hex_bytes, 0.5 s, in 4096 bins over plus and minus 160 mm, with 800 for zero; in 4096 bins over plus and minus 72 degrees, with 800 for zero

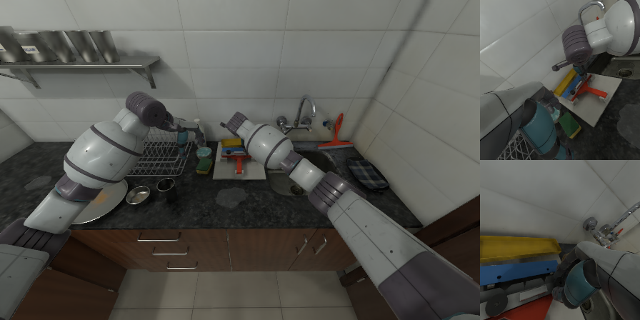R 53 569 710, 0 100 -1, 66 0 75, 18, tips 22 41 153, 34 79 154, 9 79 154. L -208 427 548, 0 100 0, -42 0 -91, 87, tips 22 -5 153, 30 -111 155, 6 -112 154. Base. Head 0 42. Camera 644, 0 67 74, 100 0 0

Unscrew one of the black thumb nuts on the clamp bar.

7EC8077FF7FC7F42FAFA07F981D8007FC7E97F67FF7ED7F880080080080080080044E800800800800800800800800800800800800800800
